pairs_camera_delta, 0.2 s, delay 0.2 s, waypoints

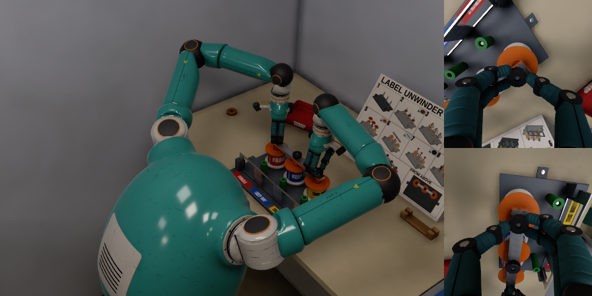R 294 64 1712, 2 77 64, -73 45 -52, 19, tips 0 -19 144, 12 18 146, -12 16 145. L 182 -38 1842, 1 78 63, 13 -62 77, 20, tips 0 20 145, 12 -17 146, -12 -18 146. Base. Camera 2104, -2 -78 -63

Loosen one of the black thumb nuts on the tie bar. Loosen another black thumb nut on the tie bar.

R: position x=+2 y=+2 z=-2 rotation rx=-1.3 ry=-36.5 rz=-30.3 grip=+1 thumb thumb_x=+0 thumb_y=-2 thumb_z=+0 index index_x=+0 index_y=+1 index_z=+0 middle middle_x=+0 middle_y=+2 middle_z=+0 | L: position x=+1 y=+0 z=+0 rotation rx=-0.6 ry=-36.7 rz=-29.7 grip=+2 thumb thumb_x=+0 thumb_y=+2 thumb_z=+0 index index_x=+0 index_y=-2 index_z=+0 middle middle_x=+0 middle_y=-2 middle_z=+0 | base forward=+0 left=+0 turn_left=+0.0
